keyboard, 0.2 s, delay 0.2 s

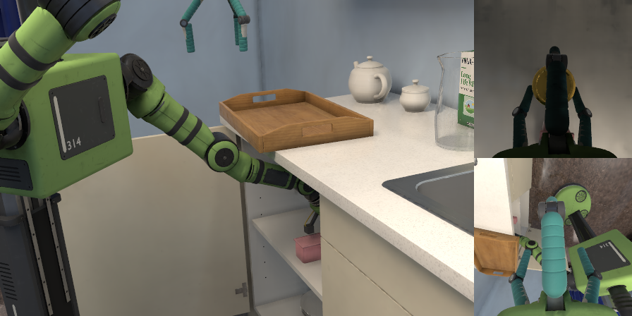R -29 97 900, 0 100 0, -44 0 -90, 102. L 289 702 1422, 62 74 26, 68 -34 -65, 79. Camera 775, -2 31 95, 100 8 0

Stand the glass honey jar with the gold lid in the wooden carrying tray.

L> a2 r9 s1 x21
